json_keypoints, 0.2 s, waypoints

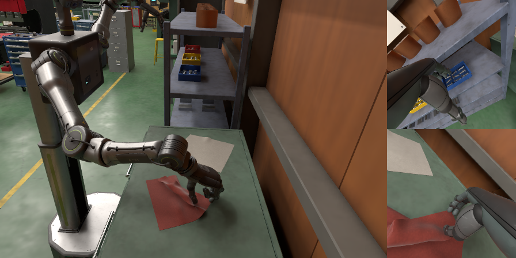R 727 -636 1100, -1 -1 -100, 93 36 -1, 37, tips 18 29 148, 28 83 149, 7 84 149, -12 48 79, -26 46 71. L 400 406 1498, 0 0 -100, -100 0 0, 114, tips 18 13 147, 25 -124 148, 5 -125 149, -15 -125 145, -33 -123 122. Camera 681 -1287 1707, 0 88 -47, 100 2 5
{"right": {"points": [728.3, -635.6, 1219.6, 701.0, -646.7, 1099.8, 753.8, -625.9, 1099.3], "thumb": [17.9, 28.8, 147.7], "index": [28.2, 83.2, 149.0], "middle": [7.2, 83.5, 148.8], "ring": [-11.5, 48.3, 78.8], "little": [-25.6, 46.3, 71.2]}, "left": {"points": [400.3, 406.3, 1617.8, 333.0, 406.5, 1497.9, 467.2, 406.3, 1497.7], "thumb": [17.9, 12.6, 147.0], "index": [25.1, -124.1, 148.4], "middle": [4.8, -124.5, 149.1], "ring": [-14.9, -125.2, 144.7], "little": [-33.4, -123.0, 122.4]}}

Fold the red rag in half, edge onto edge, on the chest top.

{"right": {"points": [728.3, -635.6, 1211.6, 700.3, -646.9, 1091.8, 754.4, -625.7, 1091.3], "thumb": [17.7, 28.5, 147.7], "index": [28.2, 83.7, 149.0], "middle": [7.1, 83.6, 148.8], "ring": [-11.6, 48.6, 78.8], "little": [-25.4, 46.4, 71.1]}, "left": {"points": [400.1, 408.4, 1617.8, 333.0, 408.5, 1497.9, 467.2, 408.3, 1497.8]}}
